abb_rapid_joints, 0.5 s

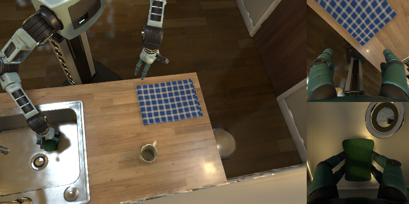R joints -39 38 31 100 -137 70 -59, 262 -552 766, 12 -12 -98, -73 -68 0, 44, tips 19 -29 131, 19 31 131, -19 31 132, -19 -31 132. L joints 106 3 -93 65 -74 95 -28, 502 -34 1124, 0 0 -100, 0 -100 0, 112, tips 19 66 131, 19 -66 131, -19 -66 131, -19 66 131. Torso joints 749. Camera 764 -554 2048, -13 38 -92, 82 56 11
T_ROB_R: MoveAbsJ [-39.2,37.9,30.6,99.8,-136.9,70.0,-59.0], vmax, fine, tool0;
T_ROB_R: g_MoveTo 44.0;
T_ROB_R: Set_thumb [18.5,-28.8,131.2];
T_ROB_R: Set_index [18.6,31.3,131.5];
T_ROB_R: Set_middle [-18.6,31.2,131.5];
T_ROB_R: Set_ring [-18.6,-30.6,131.6];
T_ROB_L: MoveAbsJ [106.1,2.8,-93.1,64.6,-74.5,94.9,-28.0], vmax, fine, tool0;
T_ROB_L: g_MoveTo 111.7;
T_ROB_L: Set_thumb [18.6,66.1,131.0];
T_ROB_L: Set_index [18.6,-66.2,131.0];
T_ROB_L: Set_middle [-18.6,-66.2,131.0];
T_ROB_L: Set_ring [-18.6,66.2,131.0];
Set_torso [749.2];

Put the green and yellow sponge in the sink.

T_ROB_R: g_MoveTo 70.0;
T_ROB_R: Set_thumb [18.5,-43.7,130.4];
T_ROB_R: Set_index [18.6,43.9,130.5];
T_ROB_R: Set_middle [-18.6,43.8,130.5];
T_ROB_R: Set_ring [-18.6,-44.4,130.6];
